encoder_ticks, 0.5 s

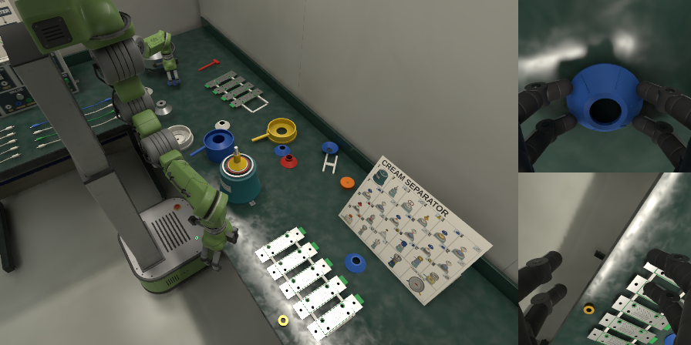R joints 88 -6 60 51 130 134 12, 97 -641 988, 0 0 -100, 86 51 0, 79, tips 19 -47 147, 18 48 147, -18 48 147, -18 -48 147. L joints 43 30 5 39 154 88 6, 442 536 794, 0 0 -100, 26 96 0, 56, tips 18 36 140, 18 -37 140, -18 -35 139, -18 36 140. Torso joints 841. Base. Camera -53 -1101 1919, 35 54 -77, 83 -56 -2
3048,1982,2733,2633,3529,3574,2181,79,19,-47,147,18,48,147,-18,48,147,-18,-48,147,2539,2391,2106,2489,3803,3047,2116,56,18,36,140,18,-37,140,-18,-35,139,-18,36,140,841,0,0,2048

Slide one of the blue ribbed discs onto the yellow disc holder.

3049,1982,2733,2633,3529,3574,2181,79,19,-47,147,18,48,147,-18,48,147,-18,-48,147,2522,2211,2217,2660,3745,3184,2066,41,18,32,139,18,-30,139,-18,-30,140,-18,29,139,841,0,0,2048
